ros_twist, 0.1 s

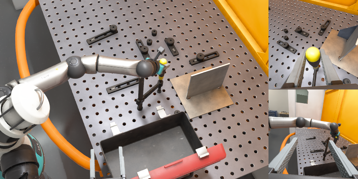R 300 -168 1314, 29 96 -7, 96 -29 1, 80. L 693 214 1120, 60 43 -68, 57 -82 -2, 33. Camera 206 -633 2441, 20 49 -85, 93 -37 0

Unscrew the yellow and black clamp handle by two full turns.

right_twist: {linear: {x: 0.000, y: 0.000, z: 0.000}, angular: {x: 0.00, y: 0.00, z: 0.00}}
right_gripper: {position: 0.080}
left_twist: {linear: {x: 0.002, y: -0.001, z: -0.005}, angular: {x: -0.03, y: -0.03, z: 0.13}}
left_gripper: {position: 0.050}
